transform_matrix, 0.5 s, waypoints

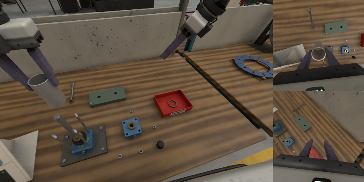R 539 -226 259, 35 35 -87, 70 -71 0, 50. L 450 215 253, 0 0 -100, 9 -100 0, 56. Base. Camera 147 -16 494, 66 -14 -74, -20 -98 0
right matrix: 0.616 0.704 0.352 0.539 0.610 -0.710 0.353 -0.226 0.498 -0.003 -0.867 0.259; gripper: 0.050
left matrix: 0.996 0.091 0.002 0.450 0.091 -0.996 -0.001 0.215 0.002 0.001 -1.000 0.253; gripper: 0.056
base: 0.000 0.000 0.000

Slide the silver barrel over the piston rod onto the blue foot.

right matrix: 0.616 0.704 0.352 0.539 0.610 -0.710 0.353 -0.226 0.499 -0.003 -0.867 0.259
left matrix: 0.996 0.090 -0.003 0.345 0.090 -0.996 -0.001 0.164 -0.003 0.001 -1.000 0.347; gripper: 0.040
